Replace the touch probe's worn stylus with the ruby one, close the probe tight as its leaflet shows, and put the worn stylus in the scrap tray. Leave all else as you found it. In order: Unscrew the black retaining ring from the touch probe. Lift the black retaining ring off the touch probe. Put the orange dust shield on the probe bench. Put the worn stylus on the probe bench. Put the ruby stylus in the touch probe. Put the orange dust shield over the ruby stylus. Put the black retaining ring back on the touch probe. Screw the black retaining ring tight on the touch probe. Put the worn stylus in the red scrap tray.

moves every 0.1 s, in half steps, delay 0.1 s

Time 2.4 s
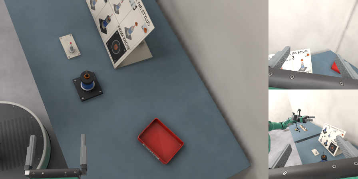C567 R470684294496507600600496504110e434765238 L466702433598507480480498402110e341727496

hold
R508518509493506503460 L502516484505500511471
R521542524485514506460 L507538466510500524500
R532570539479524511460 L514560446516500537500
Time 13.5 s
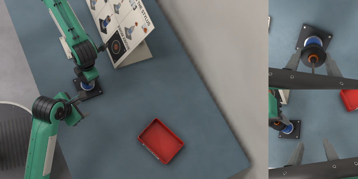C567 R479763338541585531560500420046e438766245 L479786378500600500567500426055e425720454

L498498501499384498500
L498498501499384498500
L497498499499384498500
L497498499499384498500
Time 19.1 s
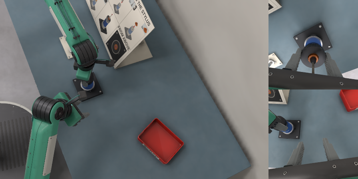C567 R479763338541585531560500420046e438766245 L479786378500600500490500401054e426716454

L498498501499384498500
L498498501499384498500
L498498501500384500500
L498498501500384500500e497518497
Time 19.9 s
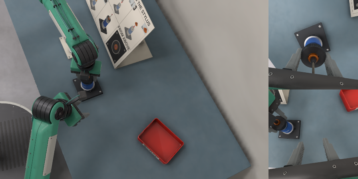C567 R480763338541585531560500420046e438766245 L479785378499600500600501500054e424724454

L498498501498384496500
L498498501498384496500
L498498501498384496500
L498498501501384497500
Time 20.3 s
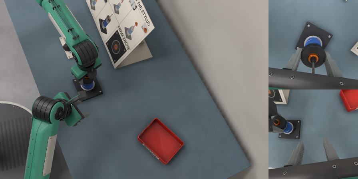C567 R479763338541585531560500420046e438766245 L479785378499600500567501575054e422729453

L498498501501384497500e494524492
L498498501501384497500
L498498501501384497500
L498498501501384497500
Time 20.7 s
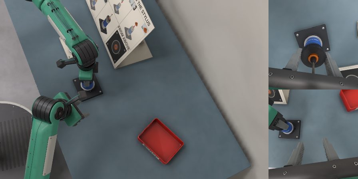C567 R479763338541585531560500420046e438766245 L479785378499600500489500599054e421735451

L498498501501384497500
L497498499499386498500e491530484
L497498499499384498500
L497498499499384498500
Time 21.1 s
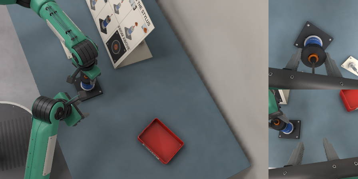C567 R479763338541585531560500420046e438766245 L479785378500600500419500559054e418742448

L497498499499384498500
L497498499499392498500e489532479
L497498499499430498500
hold
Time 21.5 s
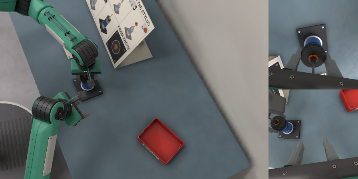C567 R479763338541585531560500420046e438766245 L478785378499600500401499484054e416750444

hold
hold
L497498499501512497511
L497498499501530497500
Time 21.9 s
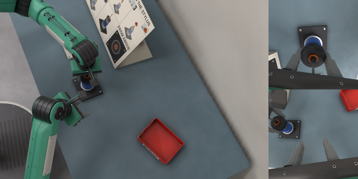C567 R479763338541585531560500420046e438766245 L478785378499600500402499480054e415751443

L497498499499564498500
L499498503500596500500
L499498503500612500500e514460522
L498498501500616500500
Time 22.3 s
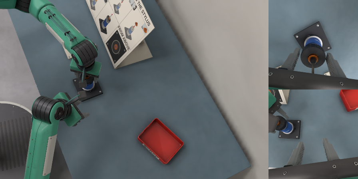C567 R479763338541585531560500420046e438766245 L479785378500600500405500532065e417747445

L498498501501616502500
L496498502501616502500
L498498501501614502500e513462516
L498498501500616500500
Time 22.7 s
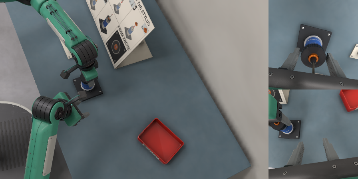C567 R479763338541585531560500420046e438766245 L478785378500600500460500592065e419739449

L498498501500616500500
L498498501501616502500
L498498501501616502500
L498498501501616502500e511468506
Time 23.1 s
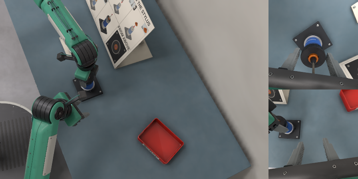C567 R479763338541585531560500420046e438766245 L479785378500600500542500591065e421733452

L496496502500616500500
L497496499500616500500
L497498499500614500500
L498498501500614500500e510472502
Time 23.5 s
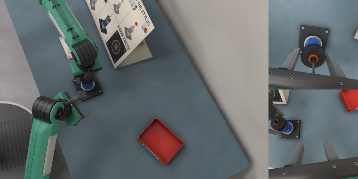C567 R479763338541585531560500420046e438766245 L479785378500600500595500530065e423727453

L496498502503616501500
L498498501503616501500
L497498499501616502500
L498498501500616500500
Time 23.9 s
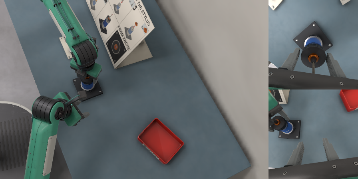C567 R479763338541585531560500420046e438766245 L479785378500600501586501450065e425721454

L498498501500616500500e505478502
L496498502500616500500
L498498501500616500500
L497498499501612502500
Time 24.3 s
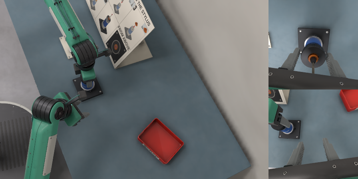C567 R479763338541585531560500420046e438766245 L479785378500600500520500402065e426717454

L498498501501596502500e508482494
L498498501500576500481
L498498501500550500500
hold
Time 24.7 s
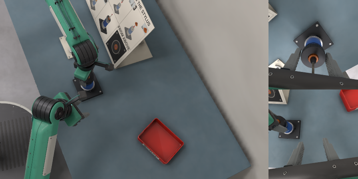C567 R479763338541585531560500420046e438766245 L479785378500600500457500410055e427714454

L498498501500466500500
L498498501499416498500
L498498501499390498500
L496498502499384498500e496516500
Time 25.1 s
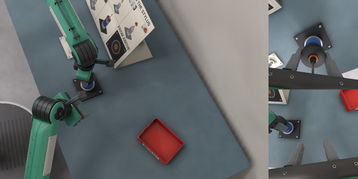C567 R479763338541585531560500420046e438766245 L479785378500600500489500401054e427715454

L498498501499384498500
L497498499499384498500
L497498499497384499500
L497498499497384499500e495520498
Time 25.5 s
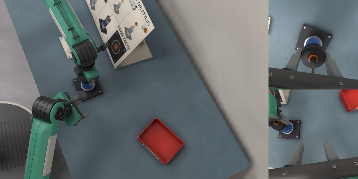C567 R479763338541585531560500420046e438766245 L479785378500600501567500426054e425719454

L497498499497384499500
L498498501499384498500
L498498501499384498500
L497498499499384498500e496520495
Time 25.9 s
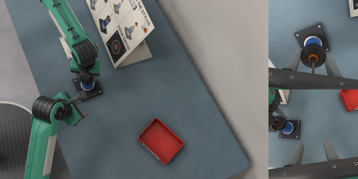C567 R479763338541585531560500420046e438766245 L479785378500600500600500500054e424723454

L497498499499384498500
L497498499499384498500
L497498499499384498500
L500498500498384496500
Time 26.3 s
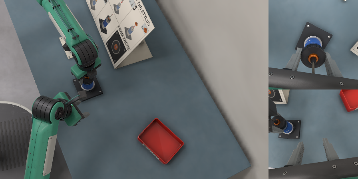C567 R479763338541585531560500420046e438766245 L478785378499600500567500574054e423728453

L500498500498384496500
L500498500501384497500e492526491
L500498500501384497500
L500498500501384497500
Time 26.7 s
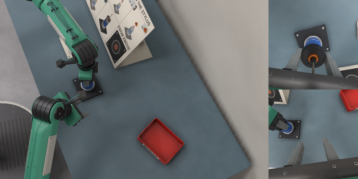C567 R479763338541585531560500420046e438766245 L478785378499600500479500598054e420736451

L498498501501384497500e490532487
L498498501499384498500
L498498501499384498500
L498498501499384498500e490532481
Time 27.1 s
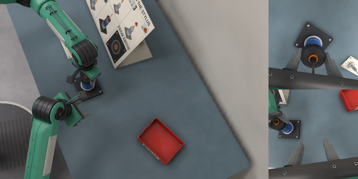C567 R480764338541585531560500420046e438766245 L478785378500600500419500559054e418741448

L498498501499384498500
L498498501499392498500
L498498501499430498500
hold
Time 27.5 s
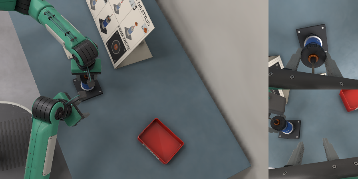C567 R479763338541585531560500420046e438766245 L479785378499600500401499485054e416749444

L498498501501496497500
hold
hold
L498498501499512498511
L498498501499528498500
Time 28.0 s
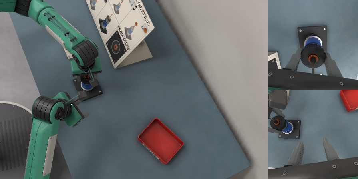C567 R479763338541585531560500420046e438766245 L479785378499600500402499483059e416750443

L498498501501562497500e510474518
L498498501502596499500
L498498501500612500500
L498498501499616503500
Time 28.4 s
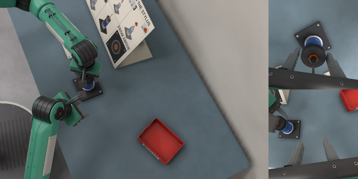C567 R479763338541585531560500420046e438766245 L479785378500600501405500532065e417745446

L496498502501616502500e514462518
L496498502500616500500
L498498501500616500500
L498498501501616502500
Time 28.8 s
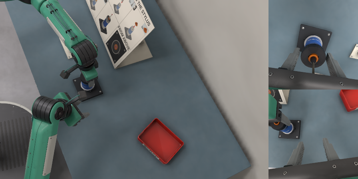C567 R479763338541585531560500420046e438766245 L479785378500600500460500592065e420738450

L498498501501616502500e513464510
L498498501501616502500
L498496501500616500500
L496498500500616500500
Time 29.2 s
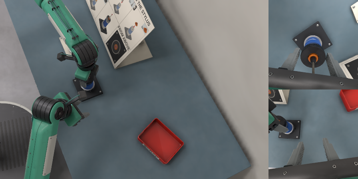C567 R479763338541585531560500420046e438766245 L479785378500600500542500591065e422731452

L496498502500616500500
L498498501501616502500e512470502
L498498501501614502500
L497498499500614500500
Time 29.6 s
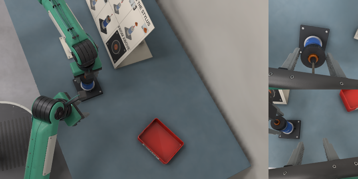C567 R479763338541585531560500420046e438766245 L479785378500600500595500530065e423726454

L497498499500616500500
L498498501502616499500
L498498501502616499500e509474501
L498498501500616500500
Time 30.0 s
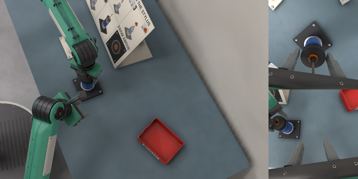C567 R479763338541585531560500420046e438766245 L479785378500600500586500449065e425721454

L498496501501616502500
L498498501501616502500
L496498500500616500500e506478499
L496498500500612500500
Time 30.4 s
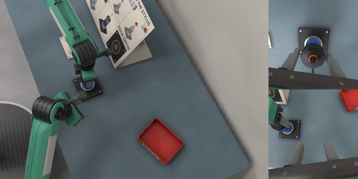C567 R479763338541585531560500420046e438766245 L479785378500600500520500402065e426717454

L498496501500596500500
L498498501500576500481
L498498501500550500500
hold
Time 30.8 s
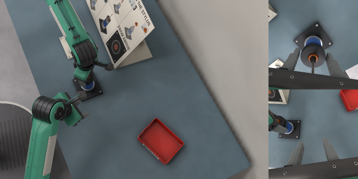C567 R479763338541585531560500420046e438766245 L479785378500600500457500410055e427713454

L498498501500466500500
L498498501500416500500
L498498501499390498500e497512499
L498498501499384498500
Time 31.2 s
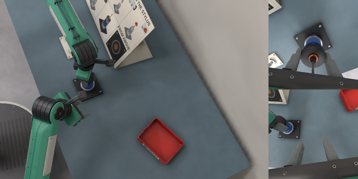C567 R479763338541585531560500420046e438766245 L479785378500600500489500401055e427715454

L498498501499384498500
L498498501497384499500
L498498501497382499500
L498498501499382498500e495520498
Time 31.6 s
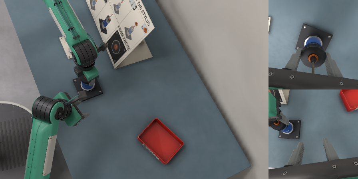C567 R479763338541585531560500420046e438766245 L479785378500600500567500425055e426718454

L498498501499384498500
L498498501499386498500
L498498501499384498500e493522499
L498498501498384496500
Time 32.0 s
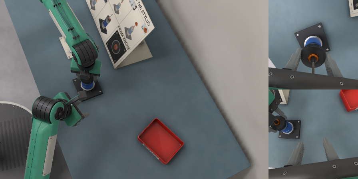C567 R479763338541585531560500420046e438766245 L479785378499600500599501510055e424724454

L498498501498384496500
L498498501498384496500
L498498501499384498500e493524494
L498498501499384498500
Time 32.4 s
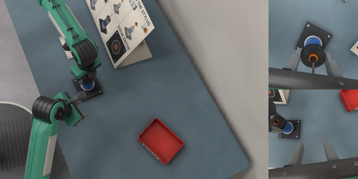C567 R479763338541585531560500420046e438766245 L479785378500600500567500574055e423728453

L498498501499384498500
L498498501499384498500
L498498501499384498500e495526487
L498498501499384498500
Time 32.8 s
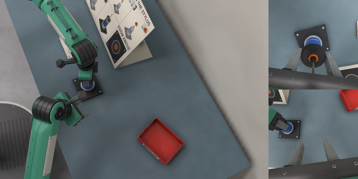C567 R479763338541585531560500420046e438766245 L478785378500600500490500599054e421734452

L498498501499384498500
L498498501500384500500
L498498501499384498500e490532482
L497496499499384498500
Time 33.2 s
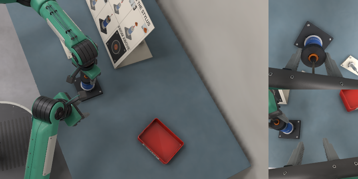C567 R479763338541585531560500420046e438766245 L479785378500600500419500559054e419741449

L497494499499384498500
L498496501499392498500e491532480
L498496501499430498500
hold
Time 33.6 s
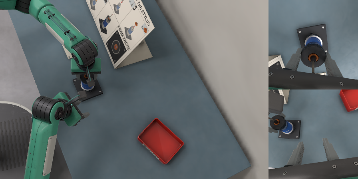C567 R479764338541585531560500420046e438766245 L479784378500600500401500484054e416748445

L496498500500496500500
hold
L498498501
L498494501
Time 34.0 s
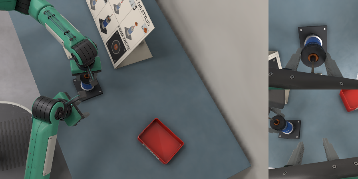C567 R479763338541585531560500420046e438766245 L478784378500600500402500479054e416749444

L498478501
L498458501
L498440501
L496432500e522460506
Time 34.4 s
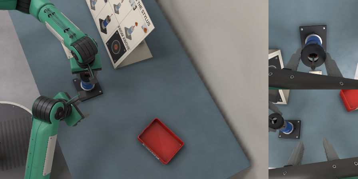C567 R479763338541585531560500420046e438766245 L479779378500600500402500479054e417747444

L496430500e524456510
R495498504 L500432504e520462507
R492498521500496500500e517492508 L514440518499496492500e511472511
R488498544502490499500e530482515 L533448536498492481500
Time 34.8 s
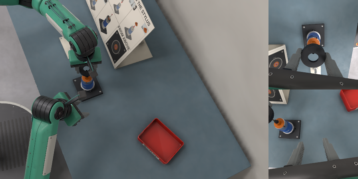C567 R479763339541585531561500420046e438766245 L479765378501600500402501479054e421740446

R483498568501484497500e534490538 L551460559498488475500
R477496588501480497500e527502564 L563470571499486472500
R473496601503478497500e524508577 L569474579498486470500
R473500601505478496500 L569476579499486468500
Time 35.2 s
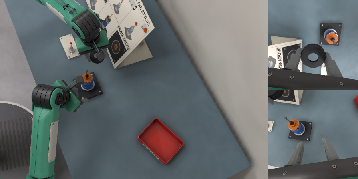C567 R476763354538585537570500428046e444765253 L491757390518598500406518471054e420735452

R482512586504480498500 L569476579499486468500
R493522570504484498500 L570476577499486468500
R504526544502490499500 L565478570498486470500e483492527
R505524522 L554480560498488475500
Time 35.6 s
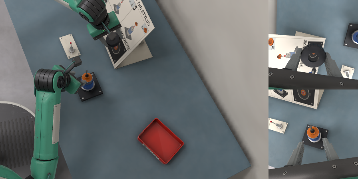C567 R473767371534583543578500438046e447766266 L506753407539592502416537461054e416733459

R504514505 L538484543498492481500
R500504500 L523490527500496489500
L509492511501498493500
L501494502501498497500
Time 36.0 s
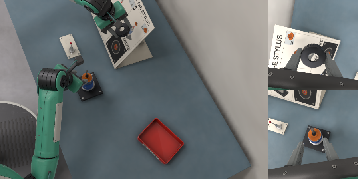C567 R475769373534583544579500439046e446767267 L513751415549587503422546457054e413733463

L497498499
hold
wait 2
L498498496
R497498497 L498498494
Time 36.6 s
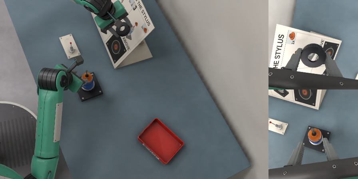C567 R475769373534583544579500439046e446767267 L513750416550587504423546456054e413733463

hold
hold
hold
R512506512
R525516524
